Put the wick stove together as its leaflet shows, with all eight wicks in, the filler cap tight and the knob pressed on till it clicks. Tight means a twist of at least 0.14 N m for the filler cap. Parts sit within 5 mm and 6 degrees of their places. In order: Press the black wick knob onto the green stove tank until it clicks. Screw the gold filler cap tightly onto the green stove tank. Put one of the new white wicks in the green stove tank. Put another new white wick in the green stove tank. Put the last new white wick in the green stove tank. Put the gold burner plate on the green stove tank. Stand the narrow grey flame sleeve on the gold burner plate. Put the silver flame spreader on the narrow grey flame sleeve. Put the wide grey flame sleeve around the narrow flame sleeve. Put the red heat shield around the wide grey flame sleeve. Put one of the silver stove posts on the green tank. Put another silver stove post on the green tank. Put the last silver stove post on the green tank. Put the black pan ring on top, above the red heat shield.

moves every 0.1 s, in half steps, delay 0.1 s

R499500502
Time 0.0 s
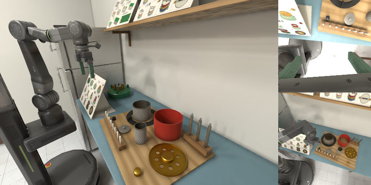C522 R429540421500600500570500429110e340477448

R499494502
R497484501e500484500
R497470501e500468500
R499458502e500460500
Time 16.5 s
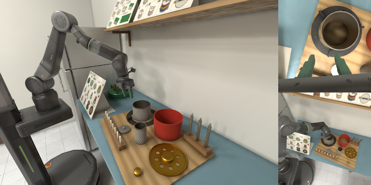C522 R483582437513598516579500439046e404469444

B499459500
B498450500
B498443500
B498438500
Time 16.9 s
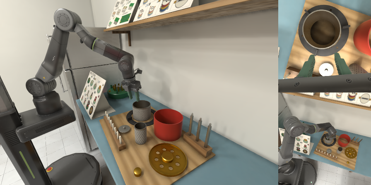C522 R494582425513598516579500439046e414469433

B498436500
B497435500
B497437499
B498441499
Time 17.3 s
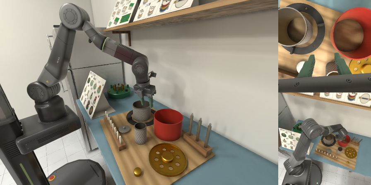C522 R516582402513598516579500439046e437469408

B498446500
B498454500
B499463500
B499474500
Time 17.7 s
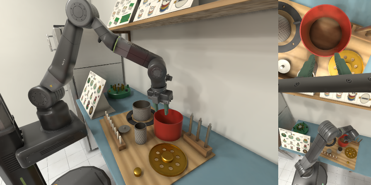C522 R531582385513598516579500438046e451469392

B499485500
hold
hold
hold
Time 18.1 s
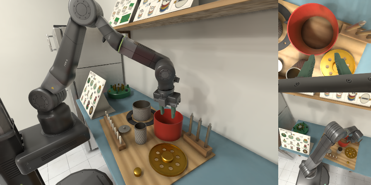C522 R534582381513598516579500438046e453469390

hold
hold
hold
hold
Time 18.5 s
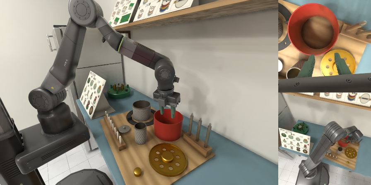C522 R534582381513598516579500438046e454469389

R487506489500498500500
R477516475497496501500
R463526458495492503500
R451534446493486502500
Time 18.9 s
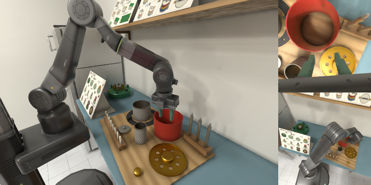C522 R530586376511598515581500441046e454469387

R444540435492482504500
R441542432492482506500
R439544431490480505500
R439544431488478504500
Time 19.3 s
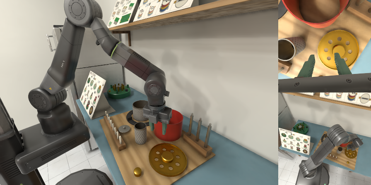C522 R519594363507599511587499451046e454470382

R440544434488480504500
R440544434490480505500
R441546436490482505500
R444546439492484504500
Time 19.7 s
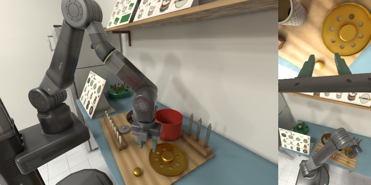C522 R505606346502600503595499468046e456473374

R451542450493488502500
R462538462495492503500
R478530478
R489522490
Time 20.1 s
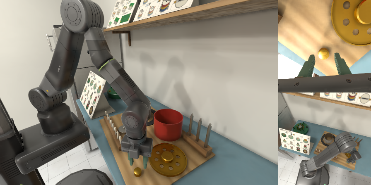C522 R497614337500600501597500474046e458477367

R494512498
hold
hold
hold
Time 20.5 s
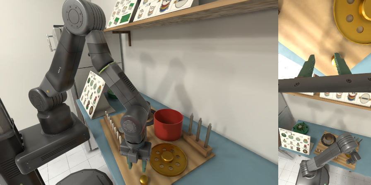C522 R496616337500600500597500474046e459477367

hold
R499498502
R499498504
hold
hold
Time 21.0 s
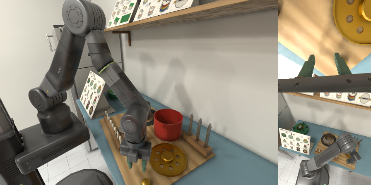C522 R496616337500600500597500474046e459477367

hold
R506488494
R513478485
R520478473
R528484461
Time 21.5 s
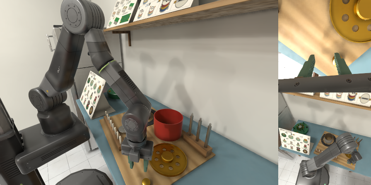C522 R498613335500600500597500474046e458477367

R528500459
R522516465
R513520479
R508516490
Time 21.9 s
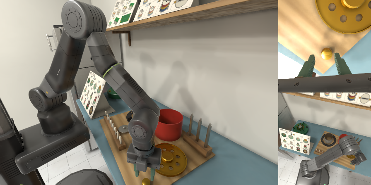C522 R504614327500600501596501474046e461480362

R501508496
hold
hold
hold
R499512502
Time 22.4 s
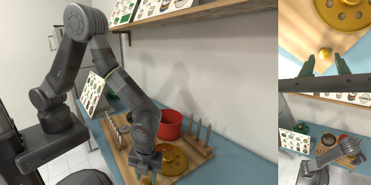C522 R505616326500600500597500474046e462482361

R499526502
R497530501
R497522501
R497512501
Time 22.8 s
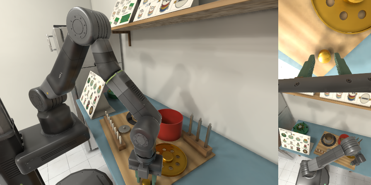C522 R505621326500600500597500474046e465486360

hold
hold
hold
R500498500498500499473
hold
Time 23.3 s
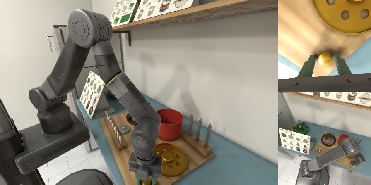C522 R505622326500600500597500474046e465486360

hold
hold
hold
hold
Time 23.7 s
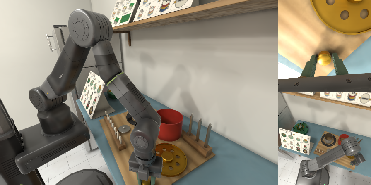C522 R505622326500600500597500474031e465486360

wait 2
R496490505500498500500
R494474511500496500500
R491458527500492500500
R483444551500486500500
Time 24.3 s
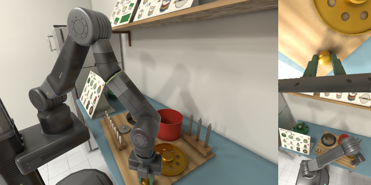C522 R504619328500600500597500476031e463482362

R476438572500482500500
R474438584500478500500
R475442589502474501500
R473446592502472501500
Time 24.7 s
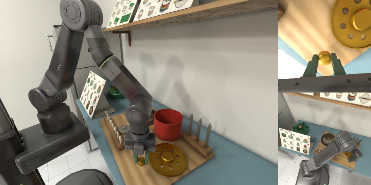C522 R499605344500600499600499491031e453470375

R473450594502472501500
R474454597500472500500
R476458597500470500500
R475462599502468501500
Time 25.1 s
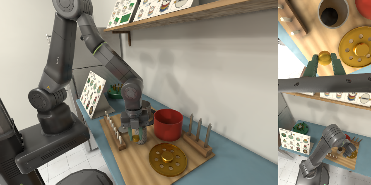C522 R494595364500600499599500513031e441461388

R475466601502466501500
R477470602502466501500
R478474604502464501500
R478478604502464501500
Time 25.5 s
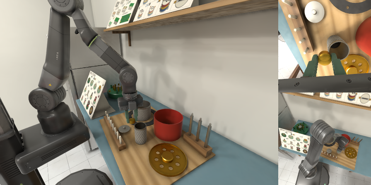C522 R489588387500600500593500538031e431456398

R475482606500464500500
R477486608500464500500
R477488608502464501500
R475490606502462501500
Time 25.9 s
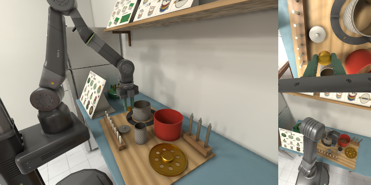C522 R484584410500600499579500562031e424454406

R475494606502462501500
R473498607502462501500
R471500606502464501500
R469500606502464501500
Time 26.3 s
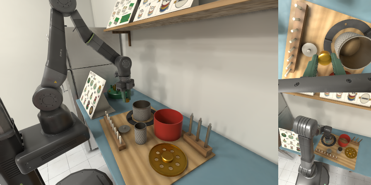C522 R478583433500600499558501581031e420455415

R467502605502462501500
R465504604502462501500
R461508603502464501500
R460508602502466501500
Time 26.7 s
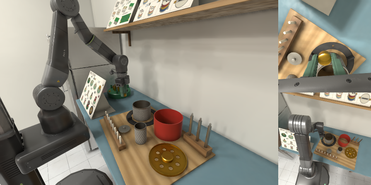C522 R471584456500600499533500594031e418457425

R458510600502466501500
R456512599502466501500
R454514599502468501500
R453514598502468501500
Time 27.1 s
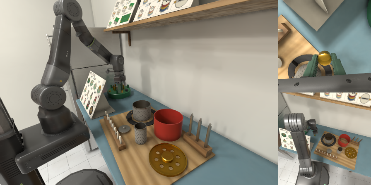C522 R461586478500600500508500600031e415460436

R449516595502470501500
R448518594500472500500
R446518592500474500500
R446520592502474501500
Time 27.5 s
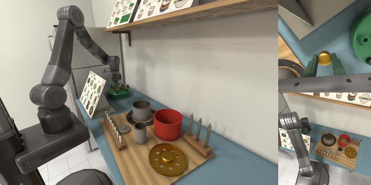C522 R451590496500600499488501599031e412465446

R445520589502476501500
R443522589502478501500
R442524586502482501500
R442526584
